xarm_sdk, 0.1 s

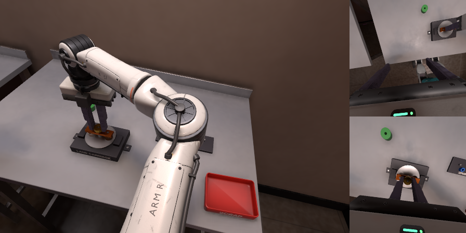R 495 8 969, 0 0 -100, 9 -100 0, 28. L 381 269 1146, 0 0 -100, 0 -100 0, 128. Base. Camera 126 -269 1470, 69 7 -72, 21 -97 10
right.set_servo_cartesian([495.4, 8.4, 968.7, -179.9, -0.1, 5.4])
right.set_gripper_position(189)
left.set_servo_cartesian([381.4, 269.2, 1146.5, 180.0, 0.0, 0.1])
left.set_gripper_position(850)
base.move(0.0, 0.0, 0.0)

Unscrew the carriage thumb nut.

right.set_servo_cartesian([494.4, 8.3, 968.5, -179.9, -0.1, 31.4])
right.set_gripper_position(262)
left.set_servo_cartesian([381.2, 269.2, 1146.6, 180.0, 0.0, 0.1])
base.move(-0.2, 0.0, 0.0)
